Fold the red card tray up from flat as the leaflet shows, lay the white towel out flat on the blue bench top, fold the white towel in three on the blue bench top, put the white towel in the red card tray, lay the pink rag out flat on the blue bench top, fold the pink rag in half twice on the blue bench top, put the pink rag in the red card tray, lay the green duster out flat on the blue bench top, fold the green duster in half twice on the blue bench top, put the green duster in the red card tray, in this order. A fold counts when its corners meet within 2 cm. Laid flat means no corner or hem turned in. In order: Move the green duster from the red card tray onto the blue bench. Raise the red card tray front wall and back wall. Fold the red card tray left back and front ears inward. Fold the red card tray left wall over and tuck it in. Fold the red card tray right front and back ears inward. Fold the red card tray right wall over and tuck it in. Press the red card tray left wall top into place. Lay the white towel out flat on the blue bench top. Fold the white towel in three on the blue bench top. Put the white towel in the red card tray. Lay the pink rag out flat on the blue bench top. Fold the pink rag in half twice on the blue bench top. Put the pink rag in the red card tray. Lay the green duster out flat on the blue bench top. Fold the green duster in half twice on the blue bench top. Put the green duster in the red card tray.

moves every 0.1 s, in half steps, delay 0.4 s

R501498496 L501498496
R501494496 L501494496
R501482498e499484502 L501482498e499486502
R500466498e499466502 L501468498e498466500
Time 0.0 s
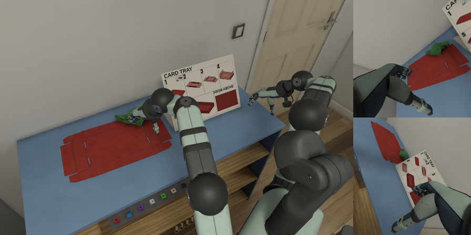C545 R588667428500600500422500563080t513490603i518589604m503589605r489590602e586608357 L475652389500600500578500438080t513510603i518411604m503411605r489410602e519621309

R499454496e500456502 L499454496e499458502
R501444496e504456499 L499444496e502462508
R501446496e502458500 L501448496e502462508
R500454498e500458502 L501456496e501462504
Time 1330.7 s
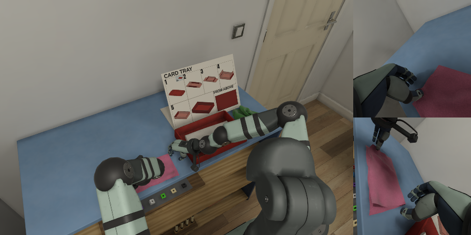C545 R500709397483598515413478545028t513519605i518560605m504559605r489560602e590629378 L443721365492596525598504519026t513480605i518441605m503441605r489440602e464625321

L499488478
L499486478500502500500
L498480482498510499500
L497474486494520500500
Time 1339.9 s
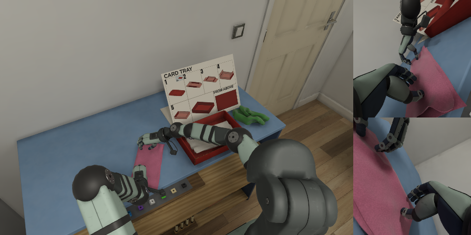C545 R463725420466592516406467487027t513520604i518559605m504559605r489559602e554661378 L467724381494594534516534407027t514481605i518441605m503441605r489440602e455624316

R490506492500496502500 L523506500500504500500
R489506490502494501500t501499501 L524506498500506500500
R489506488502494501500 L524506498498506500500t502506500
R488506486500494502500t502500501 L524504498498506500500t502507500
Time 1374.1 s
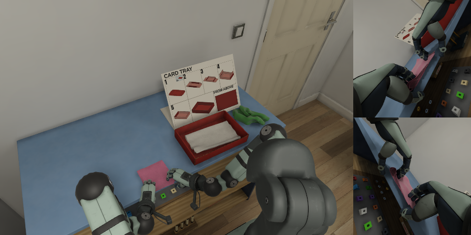C545 R497729377460588525426452547031t513518605i517561605m503561605r489561602e587660384 L476729366498588547503547412032t513482604i518438605m503438605r489439602e451639319

Rt500504500i500497500m500498500r500497500 Lt500499500i500502500m500501500r500502500
R500502494t500497501i500499500m500499500r500501500 L503500495t500494498i500505499m500502499r500503500
R502502491t500501500i500496500m500496500r500498500 L504500493t500498500i500503500m500503500r500502500
Rt500501500i500497500m500499500r500497500 Li500505500m500504500
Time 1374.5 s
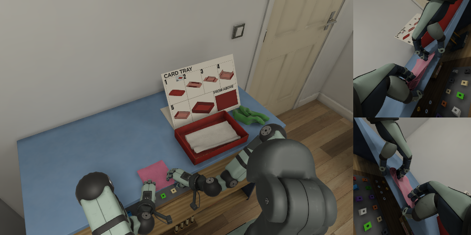C545 R497729377459588526426452547023t513524604i517559605m503560605r489556602e586660384 L477729366498588547503547412025t513477604i518440605m503439605r489443602e451638319

R502500493t500507499i500495499m500497500 L502500493t500500501r500502500
R502500493t500501500i500496500r500498500 L502500493i500505500m500504501
R503498495t500502501i500494500m500495500r500498500 L502500493t500497500i500506499m500505500r500503500
R501498496m500495500 L503500495m500505500
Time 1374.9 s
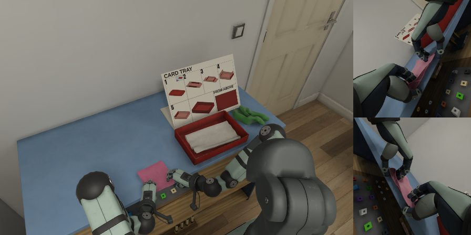C545 R497728377459588526426452547022t513523604i517558606m503559605r489555602e586660384 L477728366498588547503547412021t513475604i518442606m503441605r489445602e451638319

R500500494t500503500i500495499m500495500r500497500 L503500495t500496499m500502499r500503500
R500500494t500501500 Lt501489497i500508498m500504499r500504500
R500500494t500509497i500493498m500497499r500495500 L503500495t502483494i499511497m500505498
R500498494t501515495i500489497m501496498 Lt502484494i499511496m500505498
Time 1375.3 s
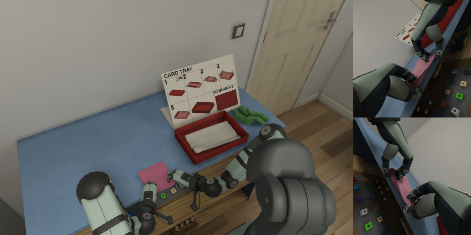C545 R497728376460588525426452547016t513526605i517554606m503555606r489553602e586660384 L478728365498588547503547412016t513474604i518446605m503445606r489447602e451638320

R500498494t502520493i500488496m501495498 L502500493t501488495i499511496m500505498r500502500
R499498494r500498500 L502500493
R500500494i499489496m500497499 L500498494
R503500495t501513494i499488496m500497499r500498500 Lr500501500
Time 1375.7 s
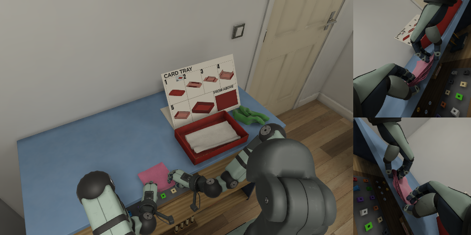C545 R497727375460588525426452547007t513532603i517550605m503552605r489548602e586660384 L478728365498588547503547412002t514464601i517449605m503448604r489451602e452638320

R503500497m500496499 L499498496t501491496r500501500
R501498498i499487496r500498499 L501498498
Rt501513494 L501498498i500511496m501503499r500501500
Rr500498500
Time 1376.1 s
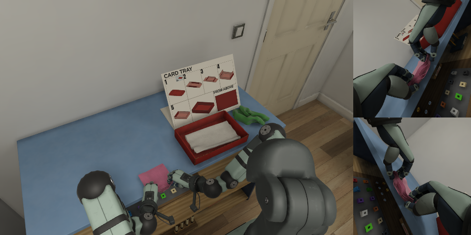C545 R497727375459588525426452547001t514536603i518550605m504550604r489547603e586660384 L479727365498588547503547412001t514463601i517450605m503450604r489452602e452638320

Rt501514494i500487495m500496499 Lt501490496
hold
Li499511497
Ri499487495m500496498r500499499
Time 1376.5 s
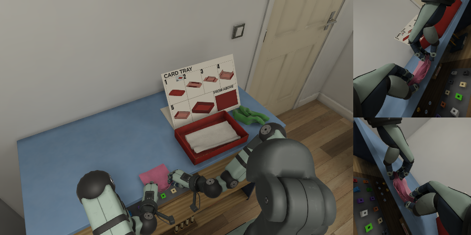C545 R497726375460588525426452547001t514536603i517549606m504549604r489545603e586659384 L479727365498588547503547412001t514463601i518450605m504450604r489453602e452637319

Lm500504499r500501500
Lt501489495i500511496
hold
Lt501488495i499512496m500504499r500501500
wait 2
Lt501487495r500501500
Li500512495
Lm500504498
Li500513495r500501500
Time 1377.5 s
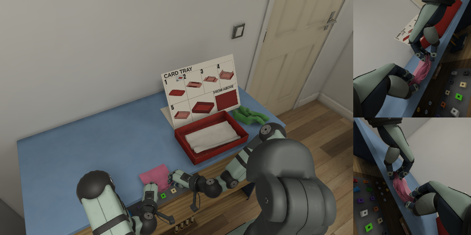C545 R497726375460588525426452547001t514535603i517549606m504549604r489544602e586659384 L479727365498588547503547412000t514464602i517451606m504451604r489455602e452637319

Lt501487494m500505498
hold
hold
R500486500 L498486499
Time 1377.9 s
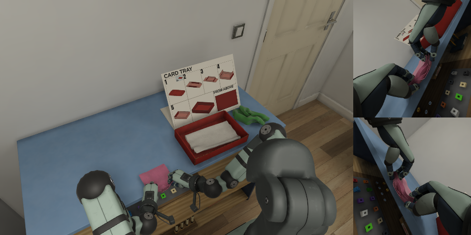C545 R497726375460588525426452547001t514535603i517549606m504549604r489544602e586659384 L479727365498588547503547412000t514464602i518451606m504451604r489456602e452637319

R499468502 L495468503
R495454505e516460498 L494454508
R492444510 L492446510
R490440519 L488440519
